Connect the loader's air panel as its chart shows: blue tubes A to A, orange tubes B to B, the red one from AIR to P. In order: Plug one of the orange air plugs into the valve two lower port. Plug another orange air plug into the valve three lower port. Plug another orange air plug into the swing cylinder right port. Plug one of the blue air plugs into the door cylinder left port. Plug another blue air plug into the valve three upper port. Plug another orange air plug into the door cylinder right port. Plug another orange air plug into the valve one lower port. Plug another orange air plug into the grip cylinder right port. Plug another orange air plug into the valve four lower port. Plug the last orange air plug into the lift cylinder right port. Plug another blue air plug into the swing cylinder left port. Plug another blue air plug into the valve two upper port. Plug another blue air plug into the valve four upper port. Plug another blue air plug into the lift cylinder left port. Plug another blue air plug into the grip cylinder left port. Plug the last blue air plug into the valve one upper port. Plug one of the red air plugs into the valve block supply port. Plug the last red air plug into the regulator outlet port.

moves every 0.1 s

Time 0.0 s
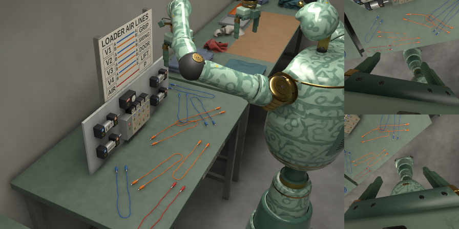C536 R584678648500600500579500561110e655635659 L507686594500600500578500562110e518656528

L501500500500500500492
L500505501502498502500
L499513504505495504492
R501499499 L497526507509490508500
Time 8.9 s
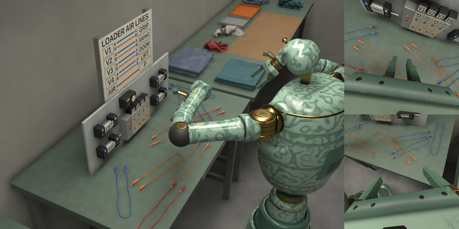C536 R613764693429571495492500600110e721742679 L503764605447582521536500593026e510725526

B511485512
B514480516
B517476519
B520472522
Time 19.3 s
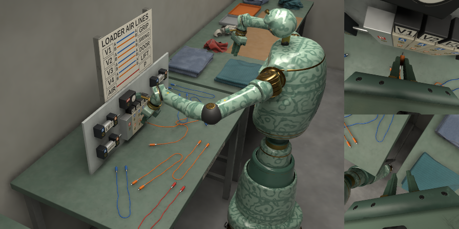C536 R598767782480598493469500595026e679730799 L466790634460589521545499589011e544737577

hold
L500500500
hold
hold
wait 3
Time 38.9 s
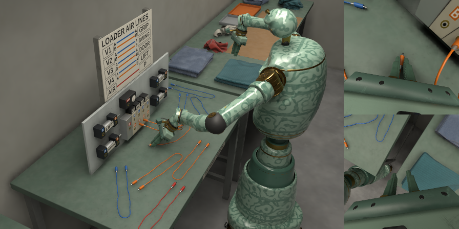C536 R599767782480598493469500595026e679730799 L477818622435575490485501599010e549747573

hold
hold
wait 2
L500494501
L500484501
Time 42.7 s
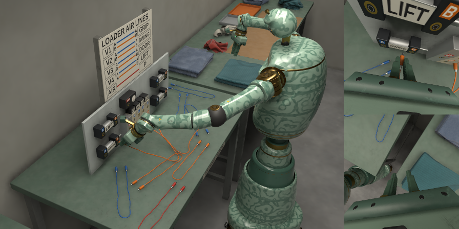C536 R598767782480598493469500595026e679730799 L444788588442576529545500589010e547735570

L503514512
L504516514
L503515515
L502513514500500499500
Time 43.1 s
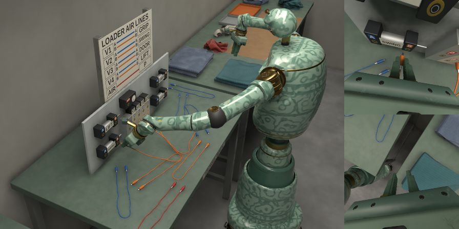C536 R598767782480598493469500595026e679730799 L445795594442576529545500589010e547738571

L499509511
L496505507
L495502505
L494500503
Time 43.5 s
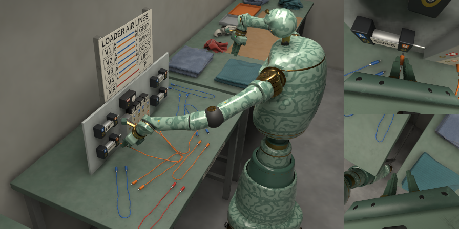C536 R598767782480598493469500595026e679730799 L444798598442576529545500589010e546739574

L493499503
L491499504
L490499505
L489500505
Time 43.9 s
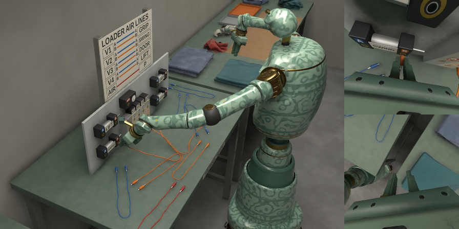C536 R599767782480598493469500595026e679730799 L441797599443577529545500589010e543740580

L490500505
L491500504
hold
hold
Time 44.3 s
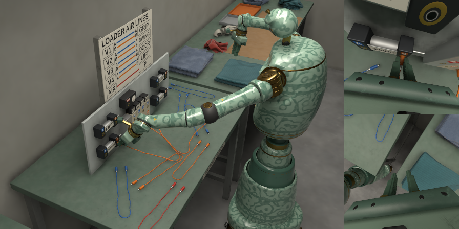C536 R599767782480598493469500595026e679730799 L440797599444577529545500589010e541741583

hold
L498500501
L502499499
L503499499
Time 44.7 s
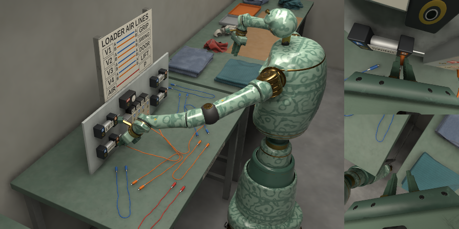C536 R598767782480598493469500595026e679730799 L440797599443577529545500589010e542740581

hold
hold
L502499500500500500512
hold
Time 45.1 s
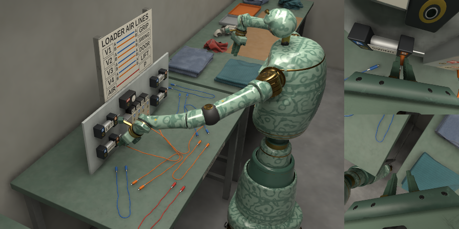C536 R598767782480598493469500595026e679730799 L440798599442576529544500590012e543740580

hold
hold
L501499499
L506493497
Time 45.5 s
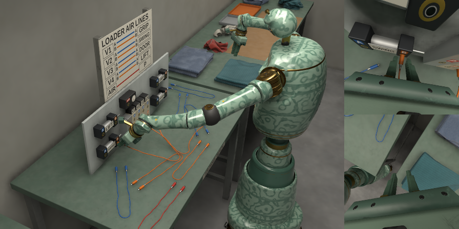C536 R598767782480598493469500595026e679730799 L441797599442576529545500590022e543740579

L515486494500502500500
L527478491499507498500
L537475492498513496500
L538481499496522494500
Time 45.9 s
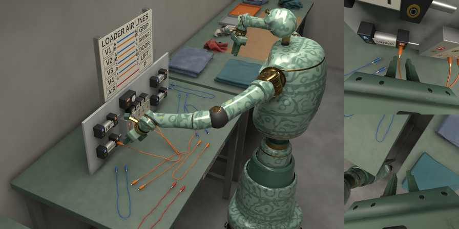C536 R598767782480598493469500595026e679730799 L451789596447578533553500585022e550735566

L535491506494530492504
L532498511493533491500e496495504
L530500512492534492500
L530499512490534494500
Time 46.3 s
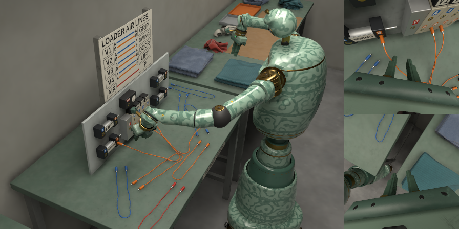C536 R598767782480598493469500595026e679730799 L464787599473587542584500554026e550732565

L530500513489534495500
L530500512489534496500
L530500513490534497500
L530501513491534499500
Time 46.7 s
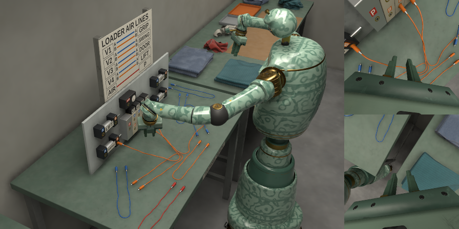C536 R598767782480598493469500595026e679730799 L477788604497594535600500507026e549732568

L529502513493534500500
L528503514495535500500
L527504515497536500500
L526504515499536500500e499500502
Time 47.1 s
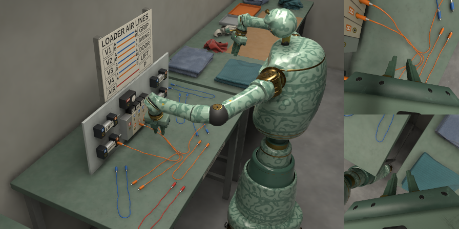C536 R598767782480598493469500595026e679730799 L489789610511596524591500458026e549733568

L526504515500535500500e498498502
L526504515500534500500e499502502
L526505515500534500500e498504503
L525505514500535500500
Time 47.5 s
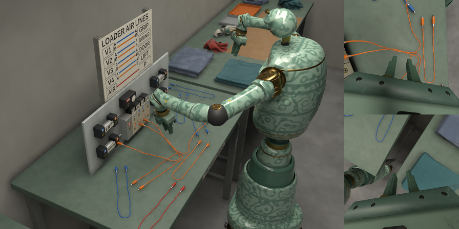C536 R598767782480598493469500595026e679730799 L500791616521597515558500419026e548733568

L524504515500535500500
L525504515500534500500
L525504515500534500500
L524505514500535499500
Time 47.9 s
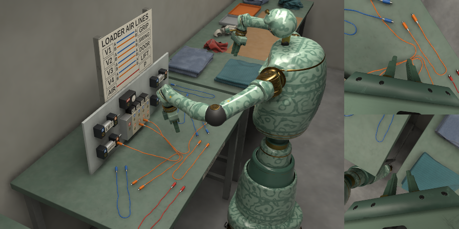C536 R598767782480598493469500595026e679730799 L510793623525597503510500400026e547735570

L523505515500534498500
L522506516500534496500
L521507516499534494500
L519508517497533493500
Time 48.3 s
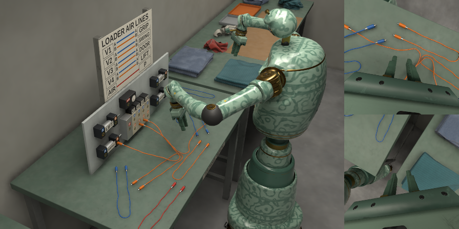C536 R598767782480598493469500595026e679730799 L520796629528595488459500409026e544738576

L517508517495533493500
L517507517494533493500
L517507517494533493500
L517508518493533494500
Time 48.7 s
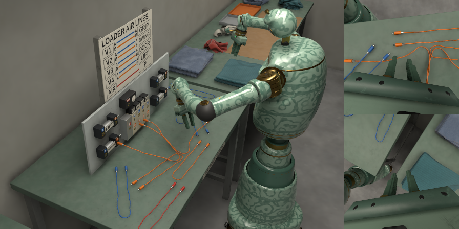C536 R598767782480598493469500595026e679730799 L527799637526590466421500439026e539741589

L517508518492533496500e489498535
L516507516492530497500e489491535
L514506514493526498500e492492532
L511505511495520499500e495495525
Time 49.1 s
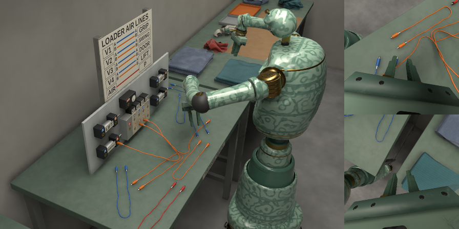C536 R598767782480598493469500595026e679730799 L534803644511584447402500479026e535739603

L508503507496514499500e497495518
L504501503e498496509
L501500501
hold
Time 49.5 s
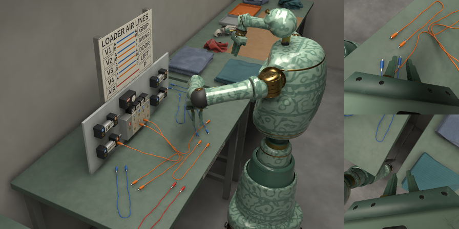C536 R598767782480598493469500595026e679730799 L535804646505582443400500492026e534738608

hold
L501506499500499500492
L501513498500498500500
L501522497500497500500
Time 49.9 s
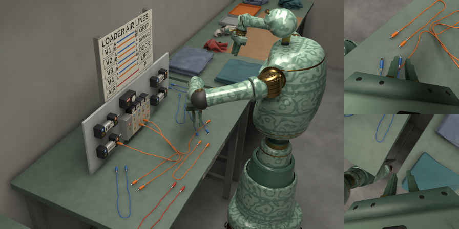C536 R598767782480598493469500595026e679730799 L536807645506582443400500490018e535740608

L502527497501497500500
L502525498501498501500
L501519499
L501514500
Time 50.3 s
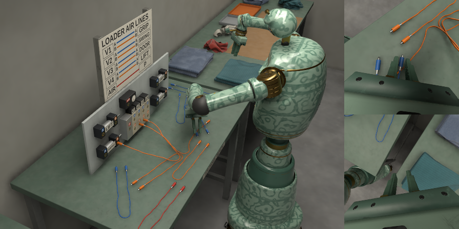C536 R598767782480598493469500595026e679730799 L536817645507582443401500487018e537748608

L500509500500500500500
L500505499
L500505499501500499492
hold
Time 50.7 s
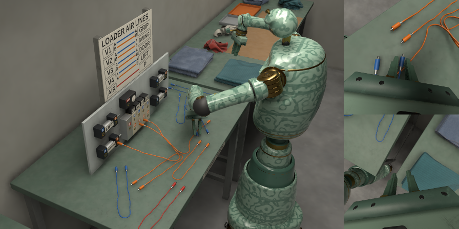C536 R599767782480598493469500595026e679730799 L536818645507582443401499487011e537749608

L502504499501500499495
hold
L502504500500500499496
hold
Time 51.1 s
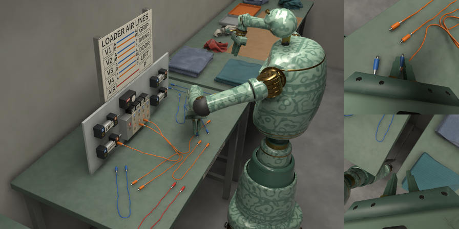C536 R599767782480598493469500595026e679730799 L535818645506582443401499487010e537749609

hold
hold
hold
L502504499501500498510
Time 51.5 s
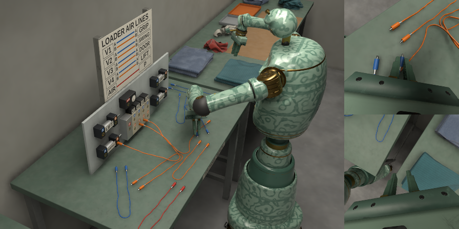C536 R599767782480598493469500595026e679730799 L536818645507582443401499487020e537749609

L502504499501500498509
L500504499501500499500
hold
L501502499
